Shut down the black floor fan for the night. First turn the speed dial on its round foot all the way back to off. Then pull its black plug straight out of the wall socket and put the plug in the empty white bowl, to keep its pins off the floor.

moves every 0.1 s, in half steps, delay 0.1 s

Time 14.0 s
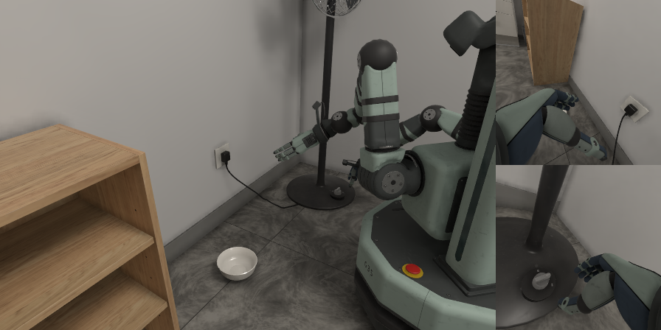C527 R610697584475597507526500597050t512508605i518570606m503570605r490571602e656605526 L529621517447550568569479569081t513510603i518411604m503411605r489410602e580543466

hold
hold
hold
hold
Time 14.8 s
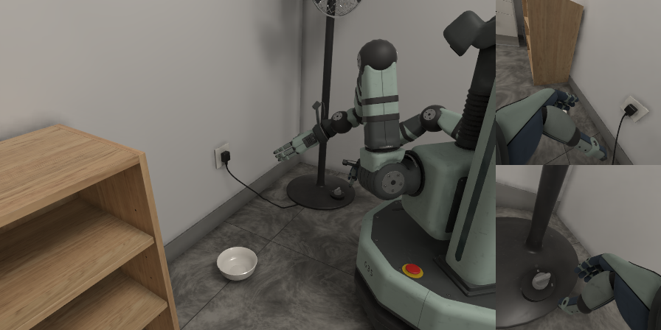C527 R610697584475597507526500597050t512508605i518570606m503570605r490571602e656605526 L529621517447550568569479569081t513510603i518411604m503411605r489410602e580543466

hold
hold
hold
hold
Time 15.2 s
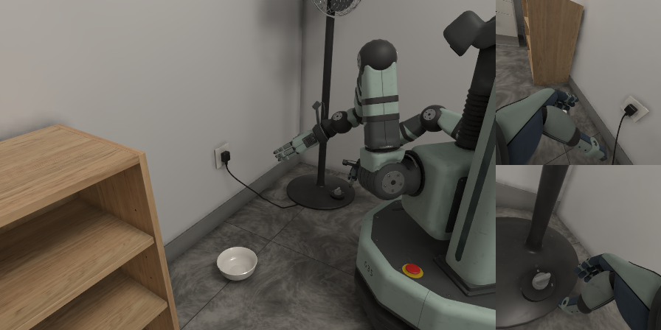C527 R610697584475597507526500597050t512508605i518570606m503570605r490571602e656605526 L529621517447550568569479569081t513510603i518411604m503411605r489410602e580543466

hold
hold
hold
hold
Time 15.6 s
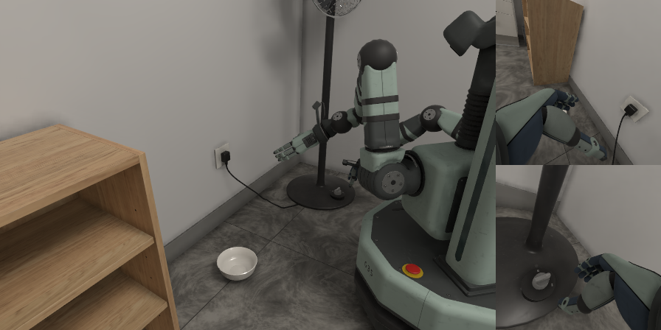C527 R610697584475597507526500597050t512508605i518570606m503570605r490571602e656605526 L529621517447550568569479569081t513510603i518411604m503411605r489410602e580543466

hold
hold
hold
hold
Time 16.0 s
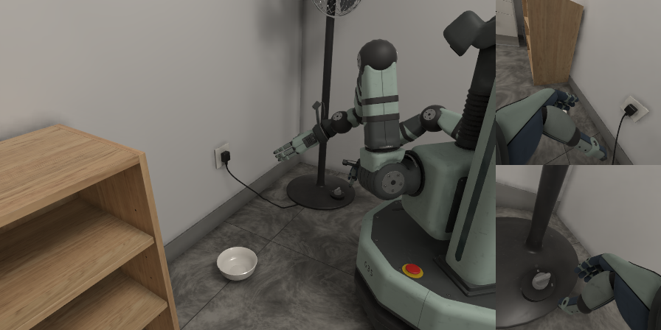C527 R610697584475597507526500597050t512508605i518570606m503570605r490571602e656605526 L529621517447550568569479569081t513510603i518411604m503411605r489410602e580543466

hold
R492500503
R481506503e493524497
R467516504e482546495
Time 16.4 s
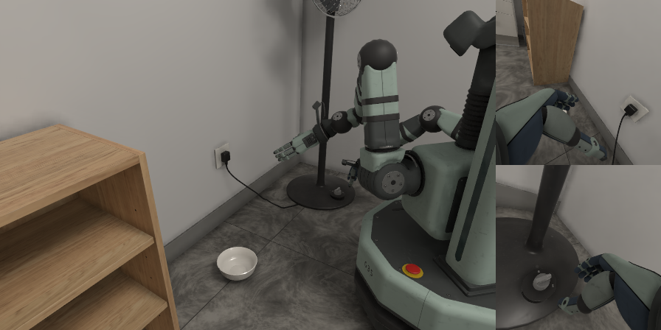C527 R608698585475597507526500597050t512508605i518570606m503570605r490571602e655607526 L529621516447550568569479569081t513510603i518411604m503411605r489410602e580543465

R458522508e471560488
R453530508e466576479
R457536506e466582472 Le499500506
R474536504e476574473
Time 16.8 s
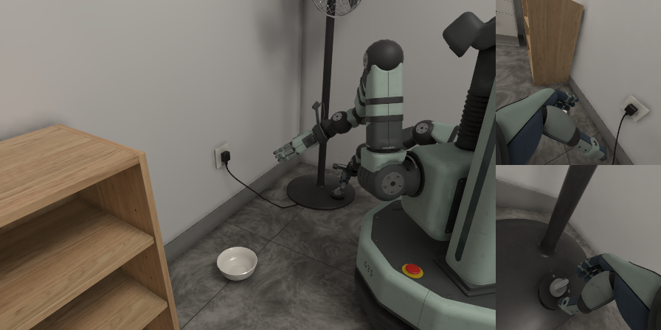C527 R599704586475597507526500597050t512508605i518570606m503570605r490571602e649621522 L529620517446550568569480569081t513510603i518411604m503411605r489410602e583543465

R487532501e487560480
R498520501e496540490
R500512500e498524494
R501504502e501512497 L502498499
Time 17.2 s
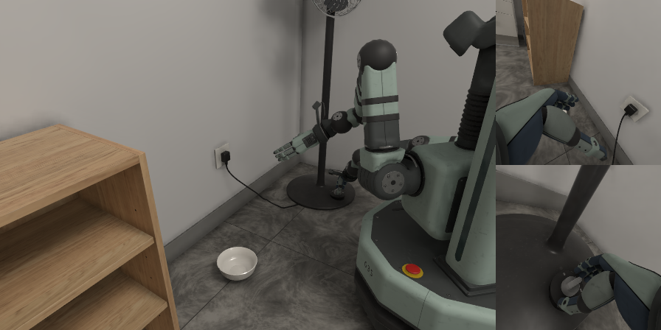C527 R597709587475597507526500597050t512508605i518570606m503570605r490571602e647630519 L529621517447550568569479569081t513510603i518411604m503411605r489410602e580543466

hold
hold
hold
hold
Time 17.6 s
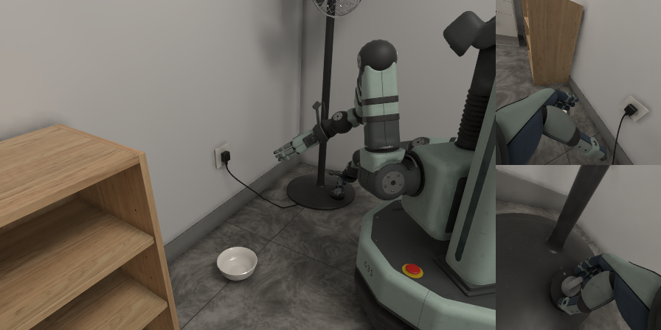C527 R597710587475597507526500597050t512508605i518570606m503570605r490571602e647631519 L529621517447550568569479569081t513510603i518411604m503411605r489410602e580543465

hold
hold
hold
Rt500501500i500499500m500498500r500499500
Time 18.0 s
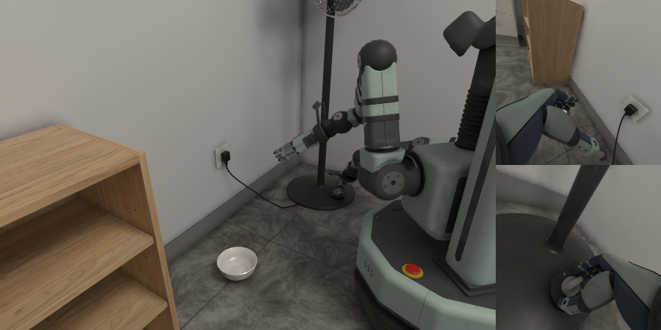C527 R597710587475597507526500597050t512508605i518570606m503570605r490571602e647630519 L529621517447550568569479569081t513510603i518411604m503411605r489410602e580543465

Rt500504500i500496500m500495500r500495500
Rt500505500m500495500
Ri500496500m500495500r500495500
Rt500504500i500495500m500495500r500495500
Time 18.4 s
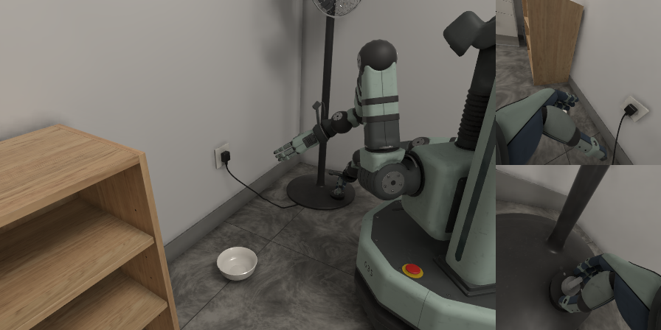C527 R597710587475597507526500597041t513512605i518567606m503565605r490566602e647630519 L529621517447550568569479569081t513510603i518411604m503411605r489410602e580543465

Rt500504500i500495500m500495500r500495500
Rt500504500i500494500m500495500r500495500
Rt500504500i500494500m500495500r500495500
Rt500505500i500493500m500495500r500495500
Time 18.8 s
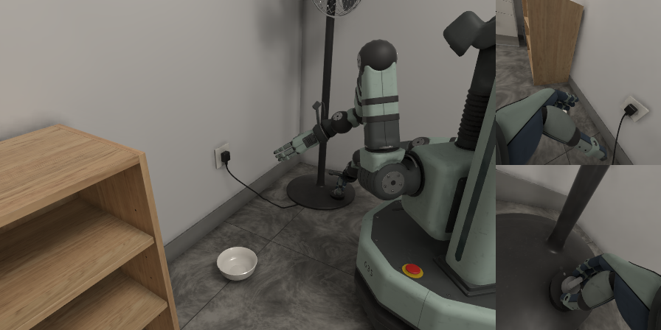C527 R597710587475597507526500597031t513516605i518560606m503560606r490560602e647630519 L529621517447550568569479569081t513510603i518411604m503411605r489410602e580543465

Rt500505500i500498500m500499500r500495500
Rt500505500r500495500
Rt500502500m500501499r500495500
Rt500506498i500492498m500495498r500495500
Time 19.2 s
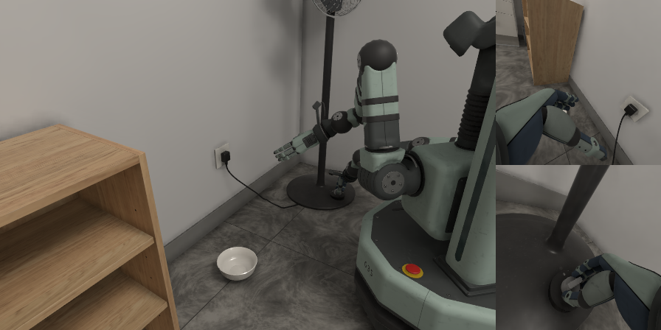C527 R597710587475597507526500597027t513520605i518560606m503560606r490554602e647630519 L529621517447550568569479569081t513510603i518411604m503411605r489410602e580543465

Rt501513496i500487497m500493498
Rt502519494i499484496m500491498
R501498497501492497500
R499498498498482494500
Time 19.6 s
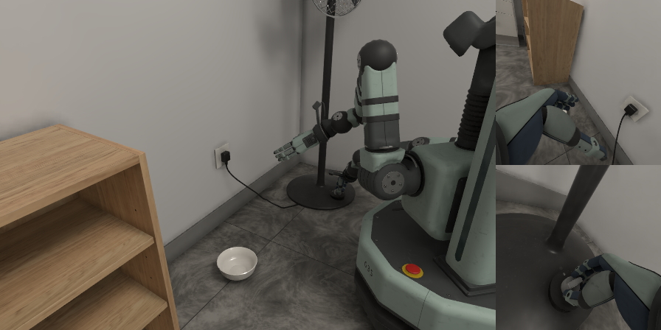C527 R597710587475597507524499597023t513522604i518558606m503558605r490551602e648630519 L529621517447550568569479569081t513510603i518411604m503411605r489410602e580543465

R499498498497472492500
R499498498499466491500t501517495
R499498498500464488500
R499498498500464488500
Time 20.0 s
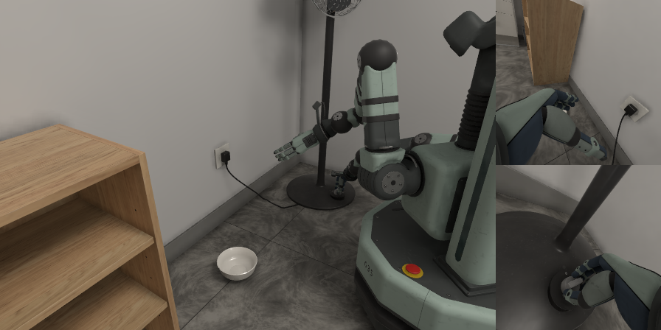C527 R597710587482598501502499600023t513522604i517558606m503558606r490551602e651627522 L529621517447550568569479569081t513510603i518411604m503411605r489410602e580543465

R498498497501462490500
R498498497501462490500
R498498497501462490500
R498498497502462489500
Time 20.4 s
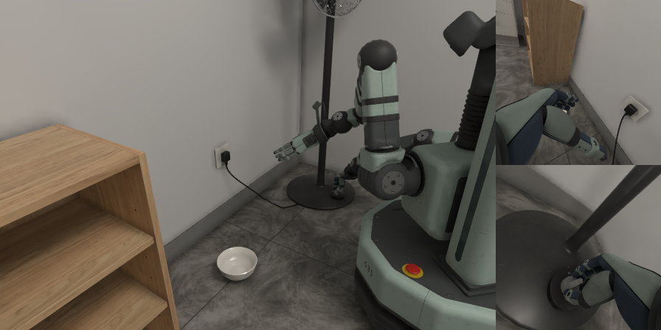C527 R597710587489599498476499597023t513523604i517558606m503558606r490551602e654625524 L529621517447550568569479569081t513510603i518411604m503411605r489410602e580543465

R498498497504462488500
R498498497505462490500
R498498497504464491500
R498498497505464490500
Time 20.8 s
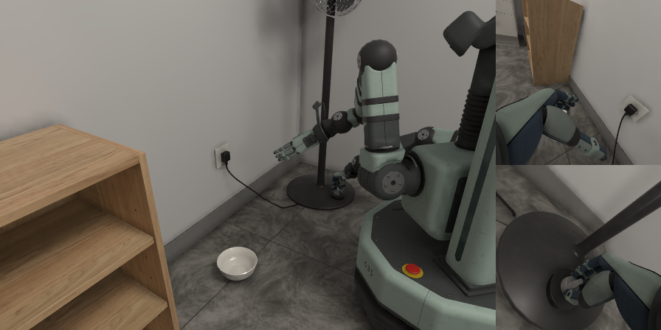C527 R597710587497600499451500587023t512523604i517558606m503558606r490551602e655623525 L529621517447550568569479569081t513510603i518411604m503411605r489410602e580543465

R497498495506462491500
R498498494506462491500
R498498494507462493500
R498498494509462492500
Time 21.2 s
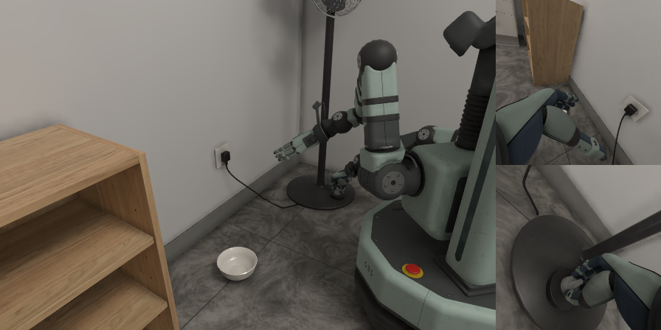C527 R597710586504600504430500571023t511523604i517558606m503558606r490551602e656623526 L529621517447550568569479569081t513510603i518411604m503411605r489410602e580543465

R498500494509462492500
R498500494509462492500
R498500494508462495500i500485495m501491496
R501500494508462495500
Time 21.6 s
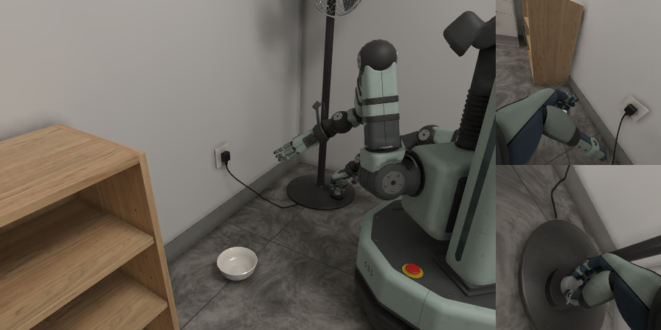C527 R597710586507599512413500550023t511522604i518557606m503558606r490551602e657623526 L529621517447550568569479569081t513510603i518411604m503411605r489410602e580543465

R501500494510466496500
R501500494510470496500
R501500494506476498500
R500500493503482498500
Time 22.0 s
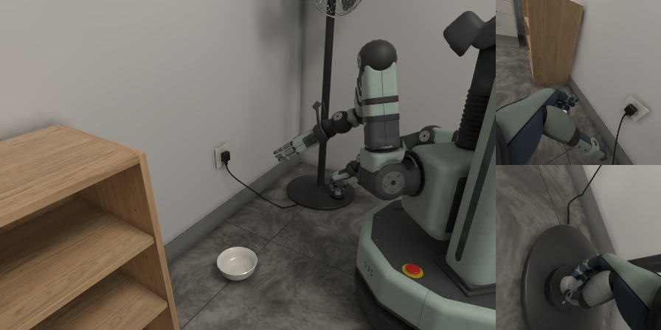C527 R597710586506598519405500531023t512522604i518557605m503558606r490551602e658624527 L529621516447550568569479569081t513510603i518411604m503411605r489410602e580543465

R500500496502488499500
hold
hold
hold
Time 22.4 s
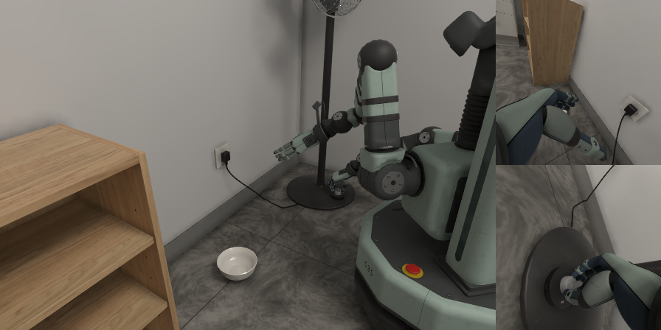C527 R597710586505598520403500526022t513522604i518557605m503558606r490551602e658624527 L529621517447550568569479569081t513510603i518411604m503411605r489410602e580543465

hold
hold
hold
hold
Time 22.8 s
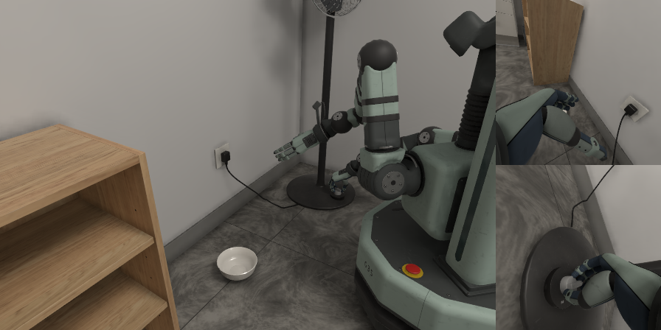C527 R597710586505598520403500526022t513522604i518557605m503558606r490551602e658624527 L529621517447550568569479569081t513510603i518411604m503411605r489410602e580543465

hold
hold
hold
hold
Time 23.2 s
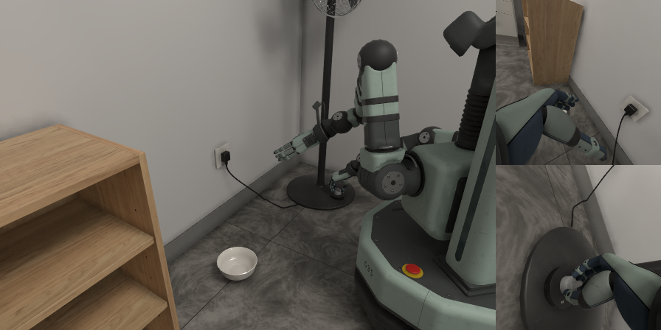C527 R597710586505598520403500526022t513522604i518557605m503558606r490551602e658624527 L529621517447550568569479569081t513510603i518411604m503411605r489410602e580543465

hold
hold
hold
hold
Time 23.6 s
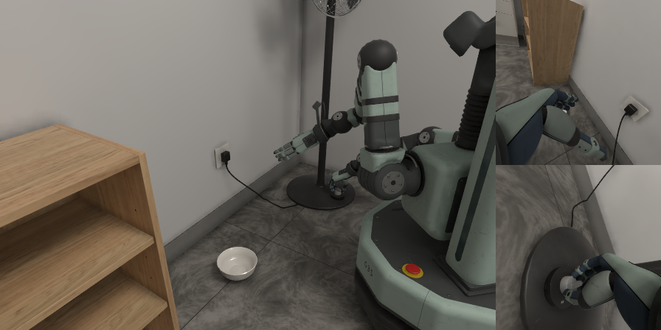C527 R597710586505598520403500526022t513522604i518557605m503558606r490551602e658624527 L529621517447550568569479569081t513510603i518411604m503411605r489410602e580543465

hold
hold
hold
hold
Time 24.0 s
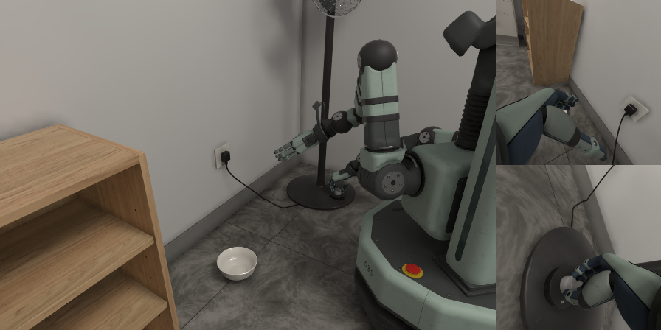C527 R597710586505598520403500526022t513522604i518557605m503558606r490551602e658624527 L529621517447550568569479569081t513510603i518411604m503411605r489410602e580543465

hold
hold
hold
hold
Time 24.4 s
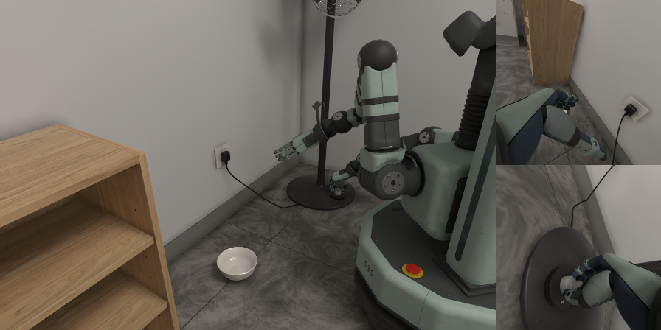C527 R597710586505598520403500526022t513522604i518557605m503558606r490551602e658624527 L529621517447550568569479569081t513510603i518411604m503411605r489410602e580543465

hold
hold
hold
hold
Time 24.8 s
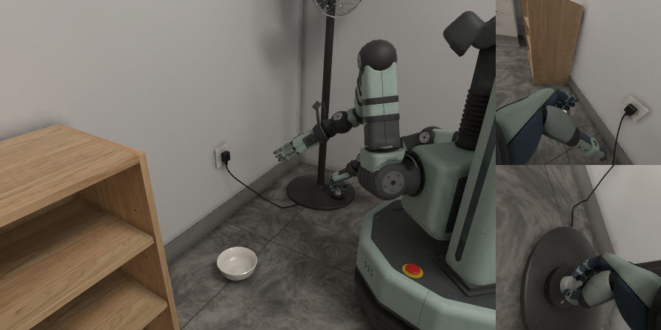C527 R597710586505598520403500526022t513522604i518557605m503558606r490551602e658624527 L529621517447550568569479569081t513510603i518411604m503411605r489410602e580543465

hold
hold
hold
hold
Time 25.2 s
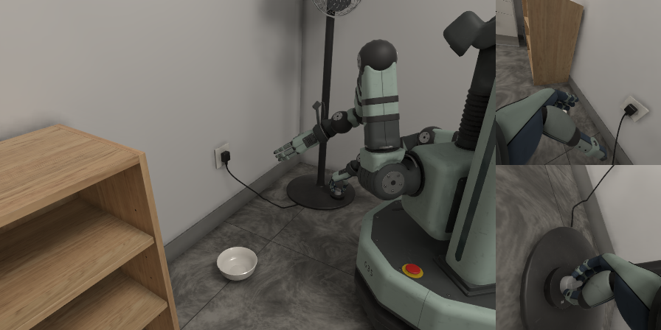C527 R597710586505598520403500526022t513522604i518557605m503558606r490551602e658624527 L529621517447550568569479569081t513510603i518411604m503411605r489410602e580543465

Rt500516495i499486496m502491496
hold
hold
R500500493
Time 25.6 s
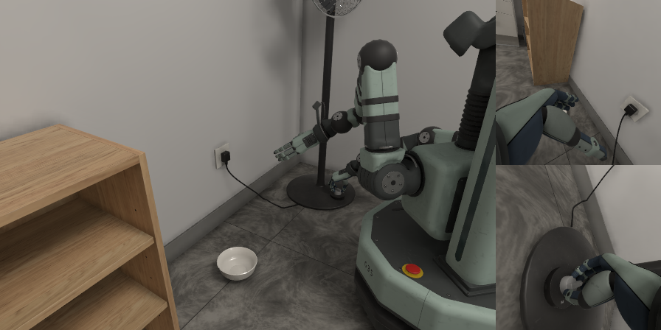C527 R597710587505598520403500526023t513522604i518557605m504558606r490551602e658624527 L529621517447550568569479569081t513510603i518411604m503411605r489410602e580543465

hold
hold
R500500496500498500500
hold
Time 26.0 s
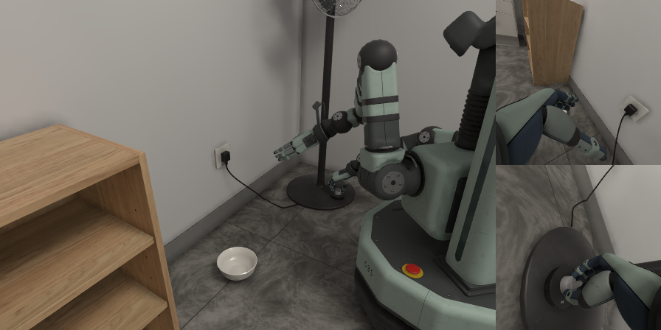C527 R597710586505598520403500526023t513522604i518557606m504558606r490551602e658624527 L529621517447550568569479569081t513510603i518411604m503411605r489410602e580543465

R502498499500500500500
hold
hold
hold
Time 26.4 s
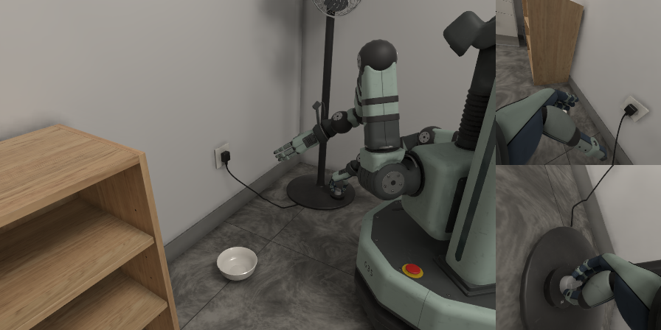C527 R597709587506598520404500526023t513522604i518557606m504558606r490551602e658624527 L529621516447550568569479569081t513510603i518411604m503411605r489410602e580543465

R500498500500500500500
hold
hold
hold
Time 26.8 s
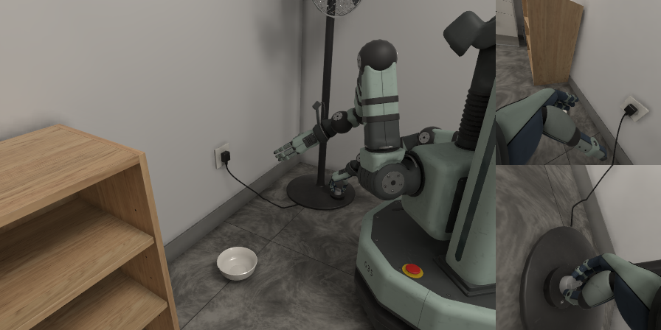C527 R597709587506598520404500527023t513522604i518557606m504558605r490551602e658624527 L529621517447550568569479569081t513510603i518411604m503411605r489410602e580543465

R500498500500500500500
hold
hold
hold
